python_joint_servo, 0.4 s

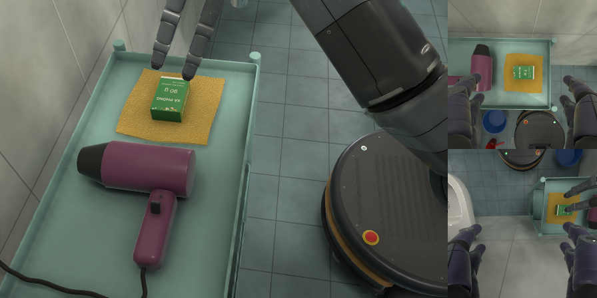R joints 110 13 -94 66 107 -98 -37, 730 -10 1101, 0 0 -100, 0 100 0, 151, tips 22 -87 176, 22 87 176, -22 87 176, -22 -87 176. L joints 50 42 -27 101 -129 108 -61, 666 219 997, 34 0 -94, -1 -100 0, 151, tips 22 87 176, 22 -88 176, -22 -88 176, -22 88 176. Torso joints 571. Camera 538 698 1356, 9 -58 -81, -99 -15 -1
right.servo_j([1.912, 0.235, -1.641, 1.149, 1.871, -1.715, -0.647])
right.gripper.move(0.151)
right.move_thumb(0.022, -0.087, 0.176)
right.move_index(0.022, 0.087, 0.176)
right.move_middle(-0.022, 0.087, 0.176)
right.move_ring(-0.022, -0.087, 0.176)
left.servo_j([0.874, 0.727, -0.475, 1.769, -2.248, 1.882, -1.063])
left.gripper.move(0.151)
left.move_thumb(0.022, 0.087, 0.176)
left.move_index(0.022, -0.088, 0.176)
left.move_middle(-0.022, -0.088, 0.176)
left.move_ring(-0.022, 0.088, 0.176)
torso.move(0.571)

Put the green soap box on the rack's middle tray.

right.servo_j([1.913, 0.235, -1.640, 1.150, 1.871, -1.716, -0.647])
left.servo_j([0.858, 0.754, -0.573, 1.713, -2.249, 1.749, -1.056])
left.gripper.move(0.122)
left.move_thumb(0.022, 0.071, 0.176)
left.move_index(0.022, -0.068, 0.176)
left.move_middle(-0.022, -0.068, 0.176)
left.move_ring(-0.022, 0.068, 0.176)
